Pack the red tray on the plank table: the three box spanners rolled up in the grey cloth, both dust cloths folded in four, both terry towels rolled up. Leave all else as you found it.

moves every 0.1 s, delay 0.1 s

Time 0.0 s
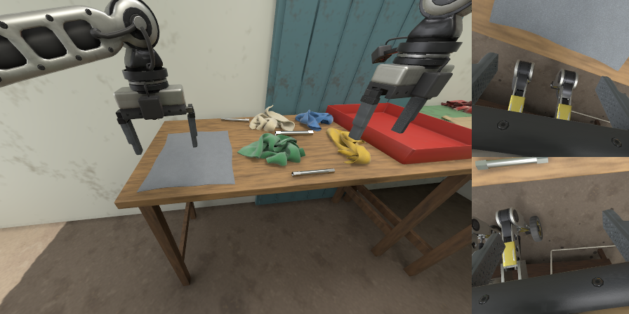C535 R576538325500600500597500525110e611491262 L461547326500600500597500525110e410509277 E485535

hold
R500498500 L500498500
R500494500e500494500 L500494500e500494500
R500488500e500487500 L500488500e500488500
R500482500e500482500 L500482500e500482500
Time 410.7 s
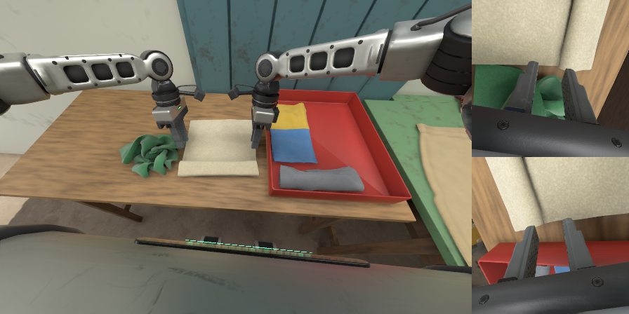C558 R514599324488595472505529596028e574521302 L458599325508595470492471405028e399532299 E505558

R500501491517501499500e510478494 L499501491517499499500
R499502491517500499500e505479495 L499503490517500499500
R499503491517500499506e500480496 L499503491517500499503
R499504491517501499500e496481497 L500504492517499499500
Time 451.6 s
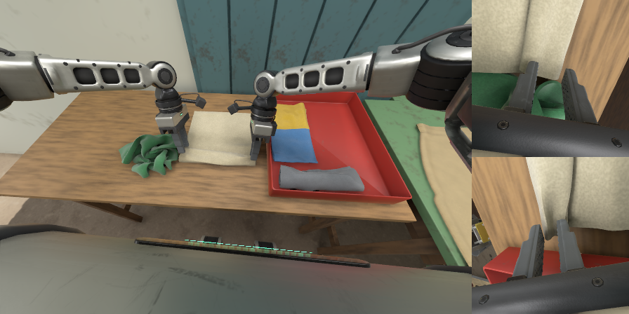C558 R513607317488590459504542591017e574527302 L457605324508593465492466406028e400530300 E505558

L501499497516499499500
L500502497516499499511
L499504496516499499500
L499504496516499499500e487498487
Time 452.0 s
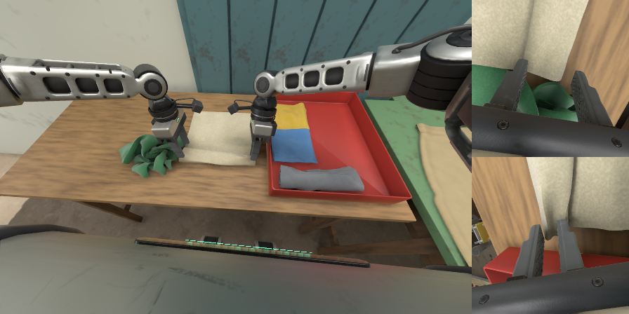C558 R514607317488590459504542591017e574527302 L457604323509599489493489401050e393528294 E505558

L500506497515499499500e489499489
L500509498513500499500e493503492
L500511498512500499500e494505493
L500511499512499499500
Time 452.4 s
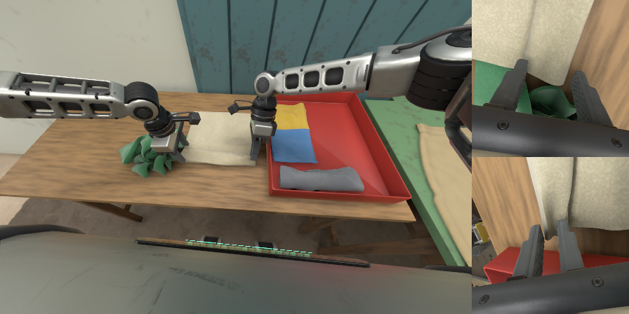C558 R514607317488590459504542591017e574527302 L457607322511599511494511401050e389528290 E505558

L500511499508499499500
L500512499503500500497
L500509498
L500504497500500500497
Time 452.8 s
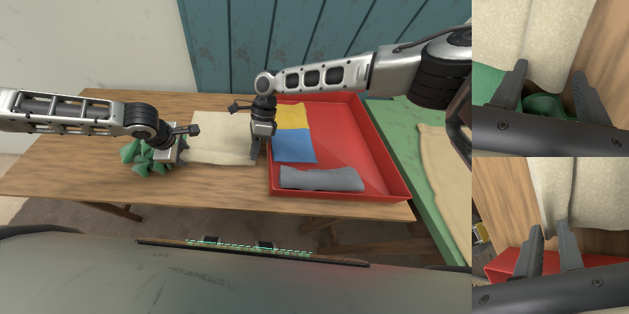C558 R514606317488590459504542591017e574527302 L457612321512597522495523403048e388530288 E505558

L500501495
L500501495500500500497
L499501495
L499501495499500500497
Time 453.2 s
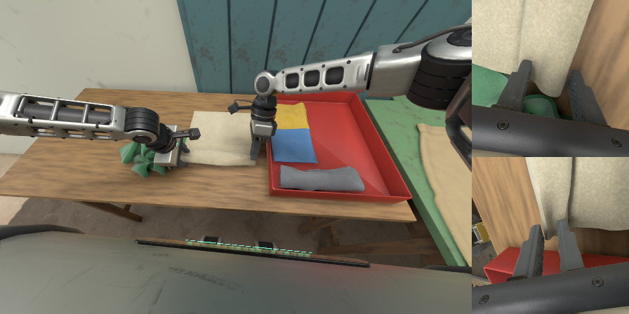C558 R514607317488590459504542591017e574527302 L457613320512597523495523403042e387531288 E505558

L499501495
L500502495500500500497
L500502495
L500501496500500500497
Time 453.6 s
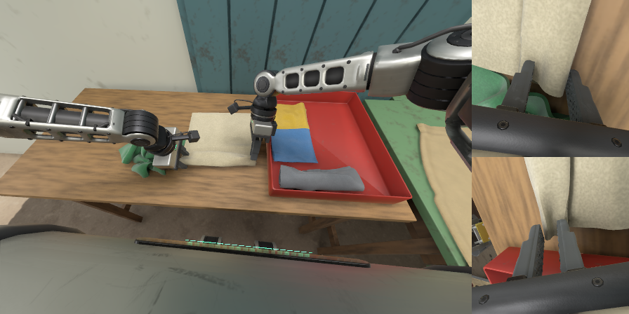C558 R514607317488590459504542591017e574527302 L457613318512597522495523403036e387531287 E505558

L500501497
L500501498499500500497
hold
L500501500500500500497
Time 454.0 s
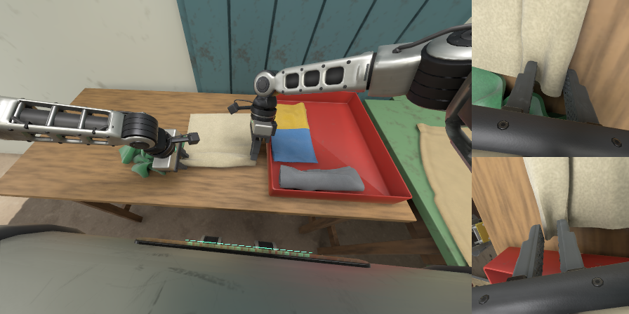C558 R514607317488590459504542591017e574527302 L457614317512597522495523403030e387532287 E505558

hold
L500501500500500500497
hold
L499501500500500500497
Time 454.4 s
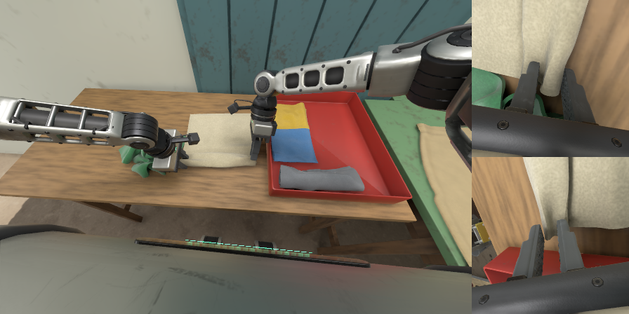C558 R514607317488590459504542591017e574527302 L457614316512597522495523403026e387532287 E505558

hold
L500501501500500500497
hold
L500501501500500500497
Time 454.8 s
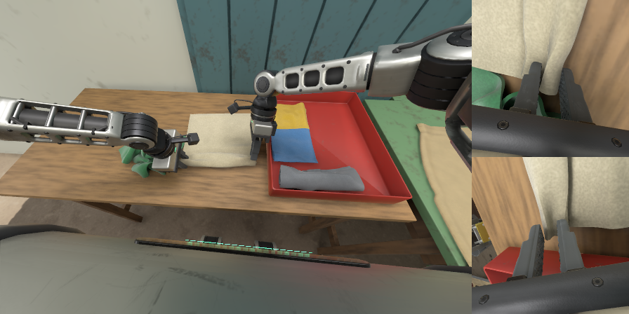C558 R513607317488590459504542591017e574527302 L457614316512597522495523403021e386532286 E505558

hold
L500501500500500500497
hold
L500501501500500500497
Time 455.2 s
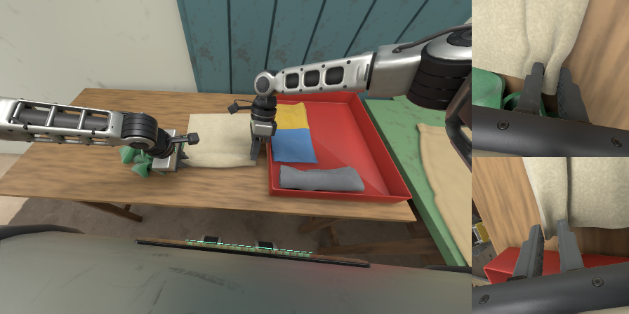C558 R514607317488590459504542591017e574527302 L457613316512597522495523403017e386532286 E505558

hold
L500501501500500500497
hold
hold
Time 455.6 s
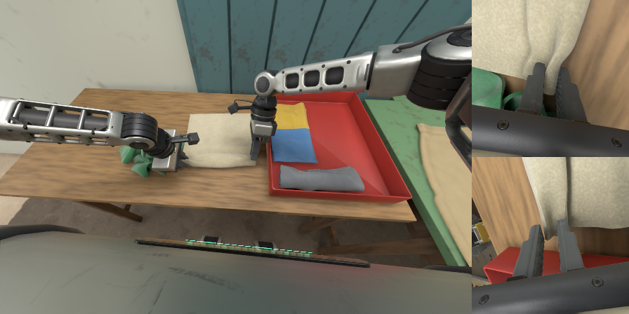C558 R513607317488590459504542591017e574527302 L457613316512597522495523403014e386532286 E505558

hold
L500502501500500500497
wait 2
R500502499503501500500 L500501500
R500505498507501499500
R500506498508500499500
R499505498507500500500
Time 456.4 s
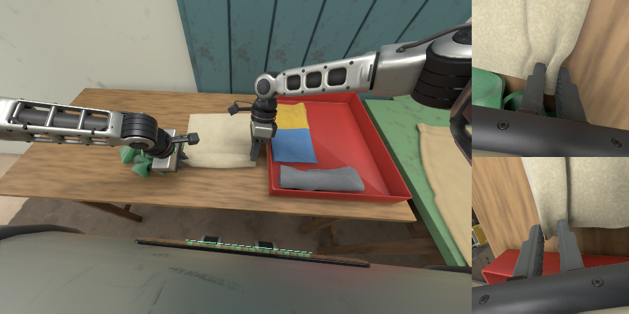C558 R513607317487591462504539592017e575526301 L457613316512597522495523403014e386532286 E505558

R499502499505501500500
R500501499
hold
hold
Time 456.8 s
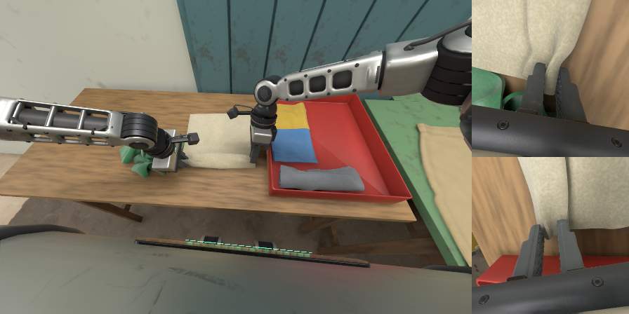C558 R513609316488595470505530595017e576525301 L457613316512597522495523403014e386532286 E505558

R500500500500500500497
hold
hold
R500500500500500500497
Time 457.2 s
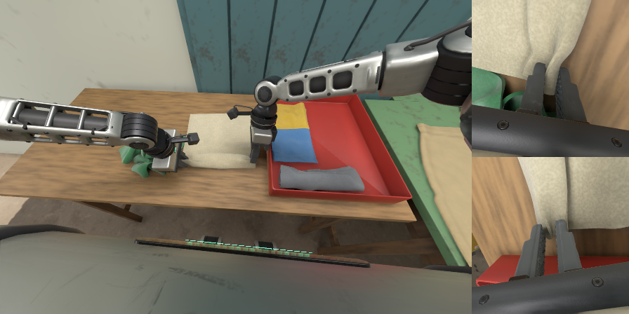C558 R513609316488595470505530595014e577525301 L457613316512597522495523403014e386532286 E505558

hold
R500500500500500500497
hold
R500500500500500500497
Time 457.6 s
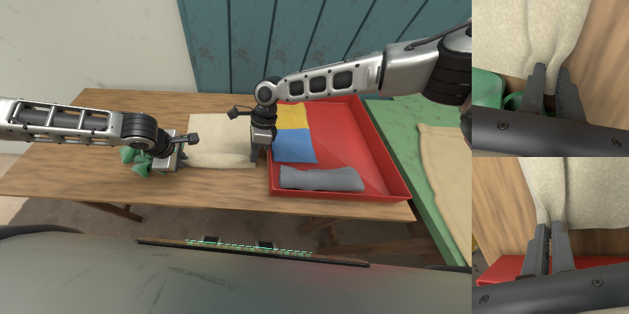C558 R513609316488595470505530595005e577525301 L457613316512597522495523403014e386532286 E505558

hold
hold
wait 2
R500500501499499500507 L499500501495500501500
R500500501499499501500 L499497502491501501500
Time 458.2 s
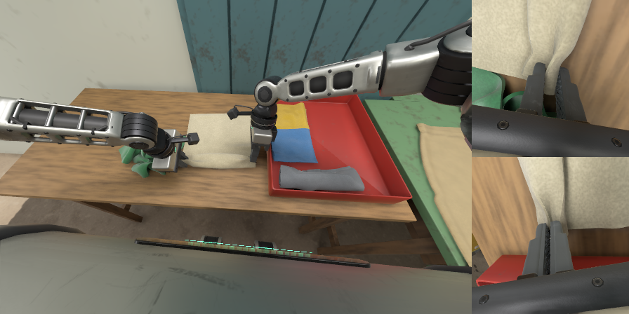C558 R513609316488595471505530595003e577525301 L457613316512597522495523403014e386532286 E505558

L499496503490501501497
R501499500 L499495503490500501500
R501499501498500500500 L499493503487501501500
R500499502496500500500 L500491505483501501500
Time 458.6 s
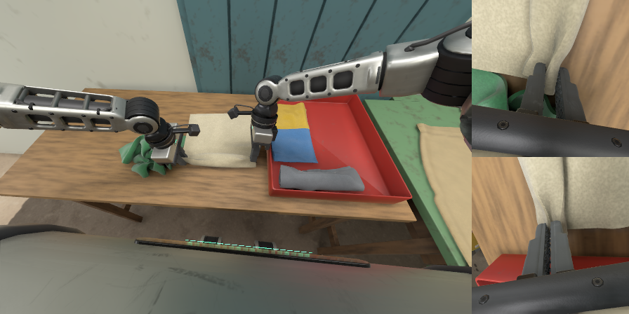C558 R514608316487594469504531595004e577525301 L456612317510599506494507400013e388530289 E505558

R500499503495500501500 L500492507481501501497
R500498503495499501500 L501493508481501501500
R500499505493499500500 L501496508481501501500
R500500506491499500500 L501498509481501501500e523503519
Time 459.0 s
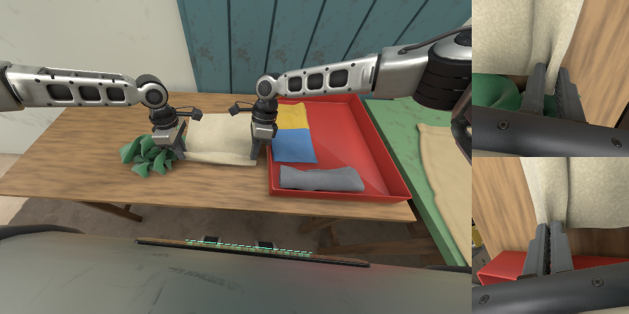C558 R514608317487592464504537593004e576527301 L456609320509598483493483402012e394529295 E505558

R500501507491500500500 L500500509481501501500e524505518
R501501506491500500500 L501501509482501501500e527509518
R501502506490500501500 L501503508483501501500e527511516
R500503507489499501500 L501504508484501501500
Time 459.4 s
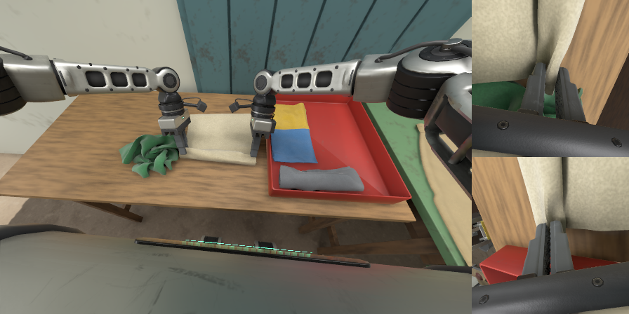C558 R514609320487586450503551586003e570532302 L457609324507588453491454412012e404532302 E505558

R500504506488499501500 L500504508485500501500
R500504506488499501500 L500504507486500501500
R501505505488499500500 L500505505487501501500
R500504505489500500500 L500504504489501501500
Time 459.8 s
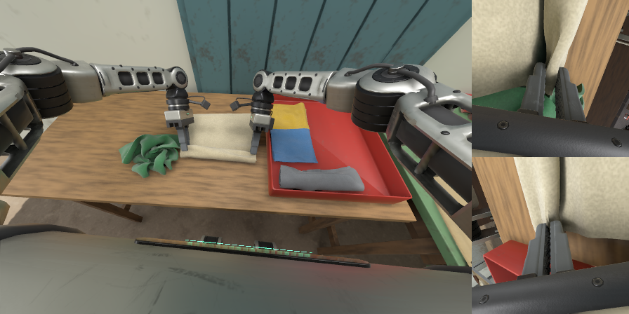C558 R514609323486577437501563577003e560540302 L457610327506577437492437423012e416537308 E505558

R500502503494500500500 L500503503493500501500
R500500501498500500500
R501500500
hold
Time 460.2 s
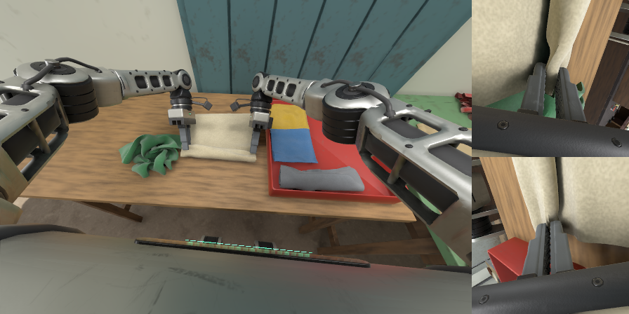C558 R514610324486570430500571570003e549546301 L457611328505569428492429430012e424542310 E505558

hold
R501498501 L499498500
R501496501500500499518 L499497500501501500509
L500497500
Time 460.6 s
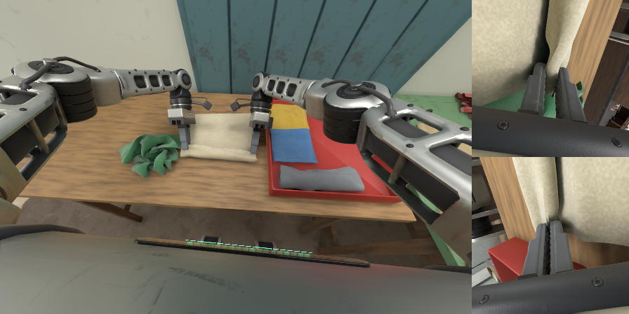C558 R514610324486570430500571570006e549545301 L457610328505570429492429430015e424541310 E505558

L500499500
hold
R500500500501500500500 L500500501
R500497504503500500500 L501497504503499499500
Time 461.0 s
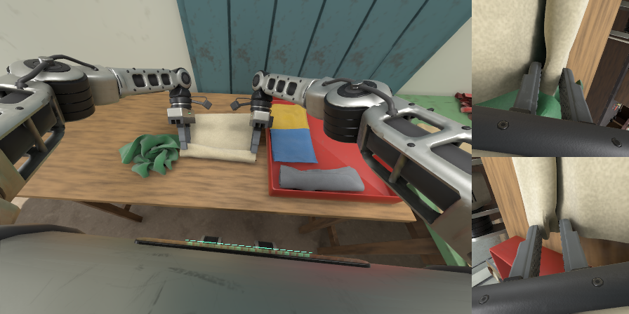C558 R514609324486570430501571570021e549545301 L457610328504570429491429430022e423541309 E505558

R500494509506501500500 L501494508506499499500
R500492511508501500500 L500492511508500500500
R501491511509500499505e513481504 L501491512509500500505
R501488510513500499500 L501488510512499499500
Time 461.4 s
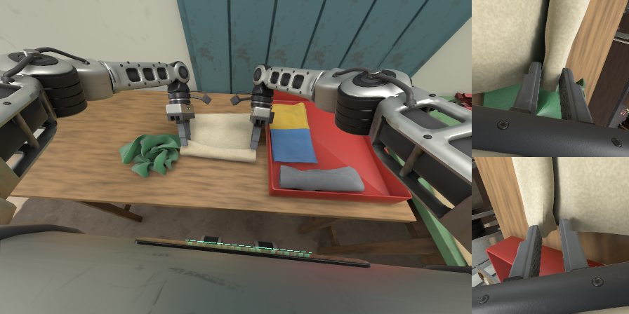C558 R514607327486576437502564577023e553541302 L457607331505576436491436424023e421538309 E505558

R501486508516501499500 L500485507516499499500
R501487502516501499500 L499487501517499499500e472476491
R500491496515501499500 L500491496515499499500e473479488
R499493493515501499500 L500494494514499499500e475485487
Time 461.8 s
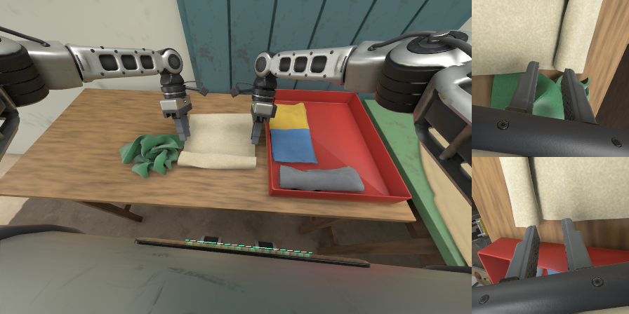C558 R515602329488588455503546589026e564530303 L457602333507589454491455411027e412530307 E505558

R499493493515501499506 L500494494515499499505e475489486
R500495492515501499500 L499496493515499499500
R500497492516501499500e516477494 L499497492516499499500
R499498492516500499500e512476494 L499498491516499499500
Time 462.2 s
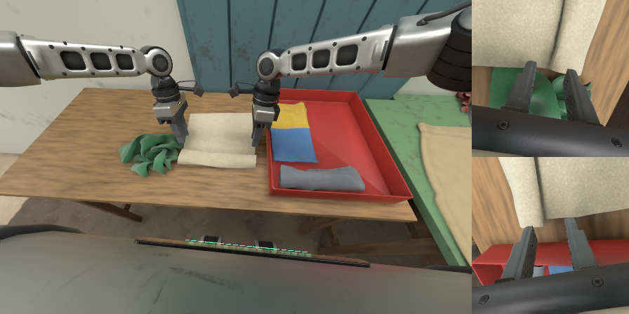C558 R514599327488596473506527596032e575520301 L457599331508596472492473404032e401524301 E505558

R499499491515500499500e507479495 L500499491515500499500
R499502490514501499500e506482495 L499502491514500499500
R499503490514501500504e502483496 L499503490514499499500
R499503489514500500500 L499503489514499499505
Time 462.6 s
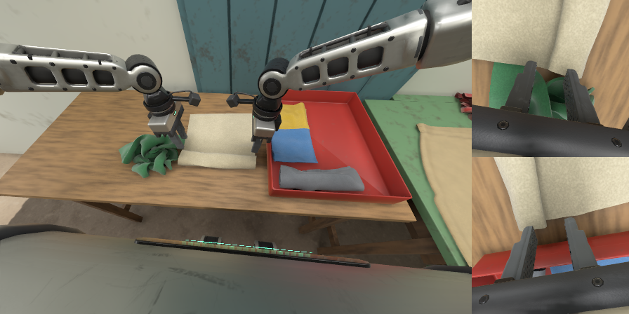C558 R514600322490599499507502600034e578511299 L457600326510599497493498400032e393522294 E505558

R500504490513500499500 L500504490514499499500
R500508492514501498500e496496501 L500508492514499499500
R500511495514501499500e497508503 L500511495514499499500
R499508497509501500500e500508502 L500508497509500500500
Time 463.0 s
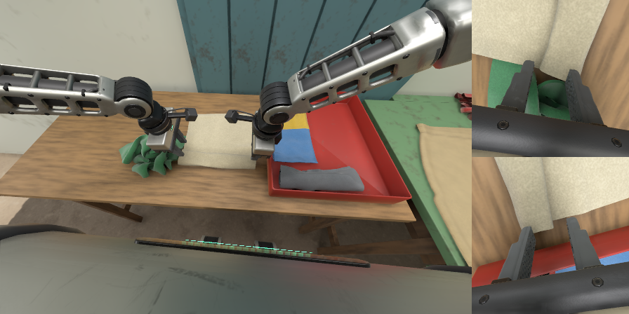C558 R514603319491598520507481598036e577507298 L457603323512598518495519402037e388524288 E505558

R500503500504500500503 L500503499
R500500501501500500500
R500499500500500500497 L500500501500500500503
L500500500
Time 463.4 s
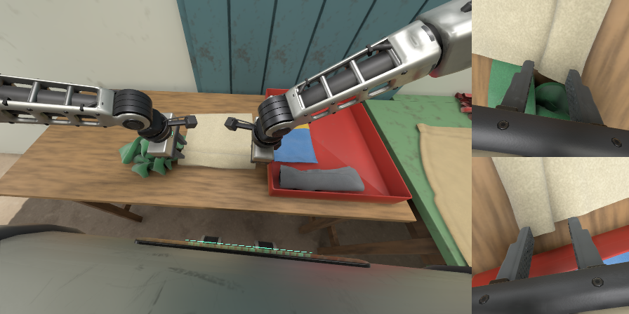C558 R514604318491596525508475597038e577508299 L457604322512596524494524403037e387525287 E505558

L500500500500500500497
hold
L500500500500500500497
hold
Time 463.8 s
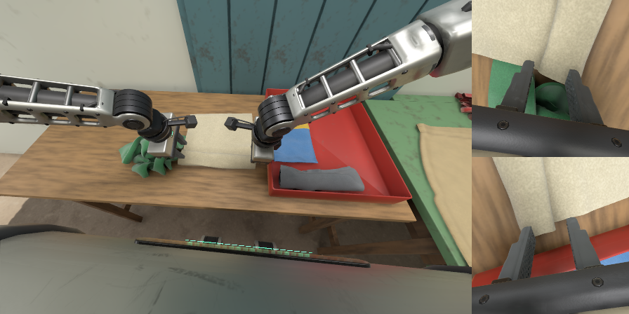C558 R514604318491596525508475597036e577508299 L457604322512596524495524403037e387525287 E505558

R500500501500499499500 L500500500501501501503
R500497502503496495500 L499497501504504504500
R500494502506491491503 L499495502507509508500
R499494501507489489500 L500494502508511510500
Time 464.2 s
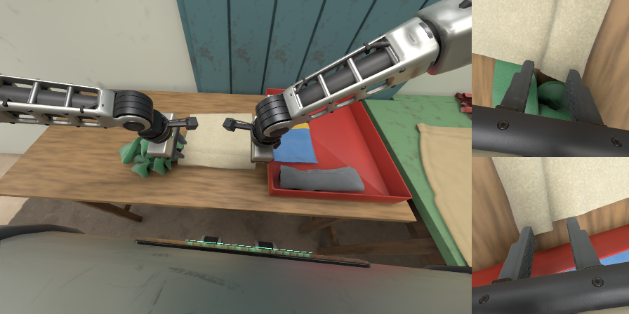C558 R514603319495596528502473596036e575508299 L456603323509596527489528405037e387525288 E505558

R497495500507489488505 L502494501508511511505
R496496499508489488500 L503495499509511511500
R495498499508489488503 L503497497509511511503
R496499498507489488500 L503499497509511511500
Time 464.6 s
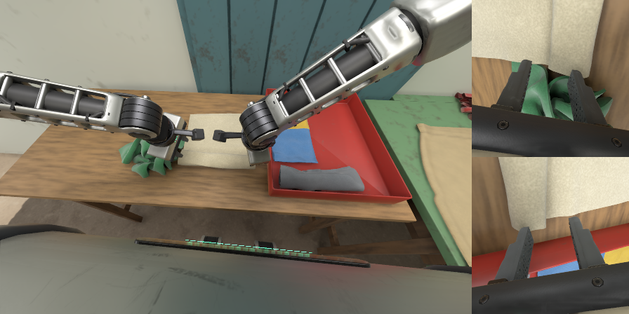C558 R513601319505593537484465592041e566504300 L457601323500593537471535411042e391524292 E505558

R495499498507489489500 L503500497509511511500
R495500498507489489500 L503500497508511510500
R495500497507489488505 L503500497508511510505
R495500498508489488500e474504500 L503500497509511511500
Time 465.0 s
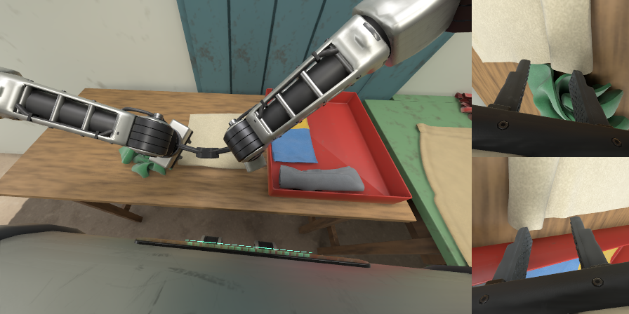C558 R511601318514586549460460582049e555503301 L459601321493586550449540424050e396525296 E505558

R495501498508489488503e481510502 L504500496509511511500
R495501497507489489500e486515503 L504501496509511511500e514510511
R495501497507488489500e487516502 L503501497509511511505e511514507
R495501497507488488500e488517502 L503501497508511510500
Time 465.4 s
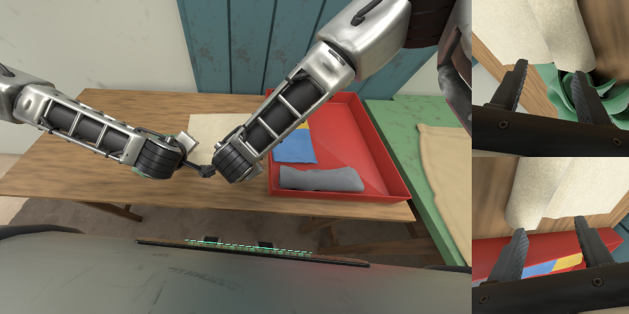C558 R509601317519578559443460571052e546506301 L460601320489578562433540437050e402527301 E505558

R495501498507489488505e487518501 L504501497508512510500
R495501498508489488500e487518501 L504501497509512511500e513513506
R495502498508489488500e487518500 L504502497509511511505e509519503
R494502497508489489500e488518499 L503502497509511511500e508521500
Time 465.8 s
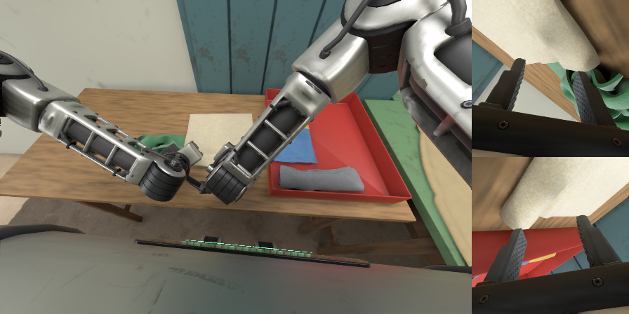C558 R506601316520566572423466554057e541514302 L462601318490566574416535457060e407532304 E505558

R495502498507489489505e489518499 L503502497509511511500e506519500
R495502498507489488500e490518499 L504502497509511510500e505518499
R495502498507489488500e490518498 L504503497509511510505e506518498
R495503497508489489500e490518498 L503503498508511511500e504516497
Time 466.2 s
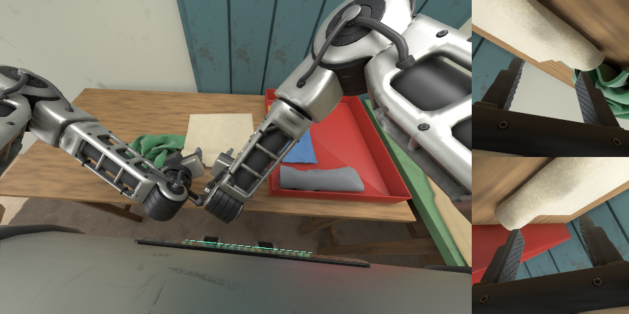C558 R504602315518555582410476537062e536521302 L463602317493555584406525476065e410541304 E505558

R495503498508489489505e491517497 L504503498508511511503e502514497
R495504498507489488500e493517497 L503503498509511511500e501514496
R495504499507489488500e494516497 L503504498509511510500e500513495
R496505499507489489500e495516497 L503505499509511510500e500512495
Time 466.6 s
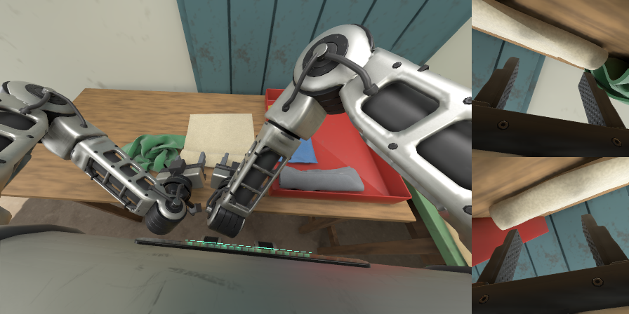C558 R502604314513543589402489519067e532528301 L464604316499543590401511494068e411547303 E505558

R497505500507490490500e497515497 L502505499508511510500e498509495
R499509500505493493500e500516498 L501508500505507506500e496510493
R500512500502497497506e503515499 L500512501502502502505e497510494
R500511503e506513500 L501511503e497509494
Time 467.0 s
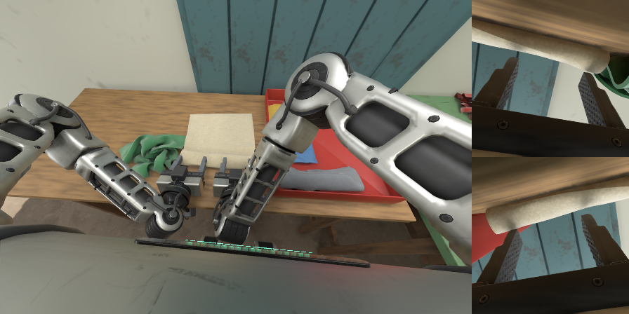C558 R501607314506534594400500506069e531535299 L465607316506534594400500507069e410551301 E505558

R501508506500500500497e508509501 L501508506500500500497e495506494
R501505510e513507503 L500505510e491502494
R501502514e517505504 L501502514e489500493
R501500517e519504504 L501500517e488500492
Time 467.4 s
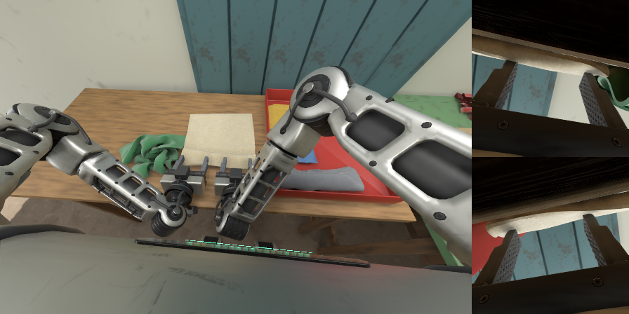C558 R501610317506534594400500506070e535540300 L466610319506534594400500507070e408554298 E505558

R501499518e519504503 L501499517e488500492
R501500517e518505503 L501500517e489501492
R501500517e518506502 L501500517e491502492
R501500517e517506501 L501500518e492502493
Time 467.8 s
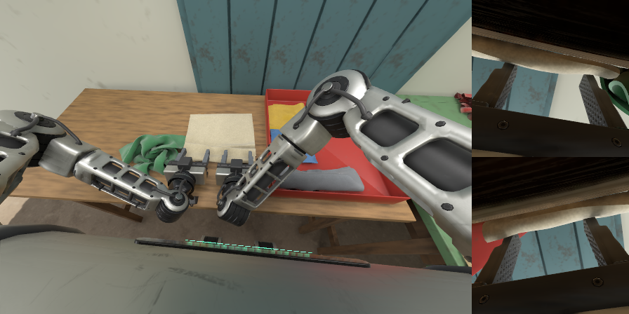C558 R502610325506534594400500506070e542542301 L466610327506534594400500506070e404555295 E505558

R501500517e516505501 L501500517e493502493
R501500511e510504500 L501500510e496502496
hold
hold
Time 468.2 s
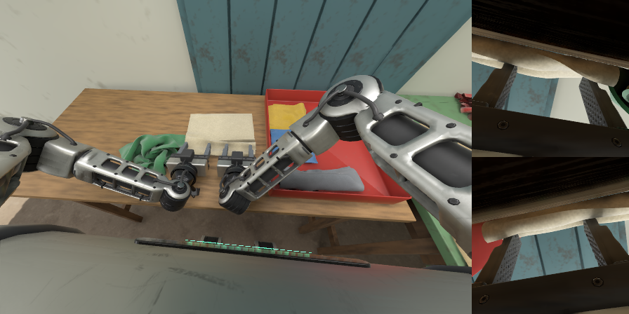C558 R502610330506534594400500506070e548544301 L466610332506534594400500507070e401556292 E505558

hold
R501502497 L501501498
R501503493500501501500e505509498 L502502494
R501503486e507515496 L501503486
R500501480e503513496 L500502480
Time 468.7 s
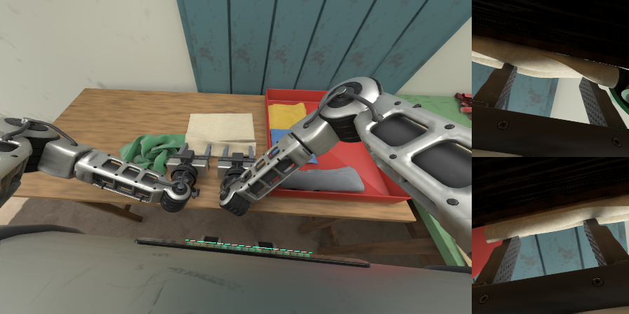C558 R502610329506534594400500507070e549546301 L467610331506534594400500507070e402556292 E505558

R499501477 L499501477e497511490
R498501476 L498500476e494514485
R498500477e499514495 L498500477e493514483
R499499478e503516494 L499499479e494513484
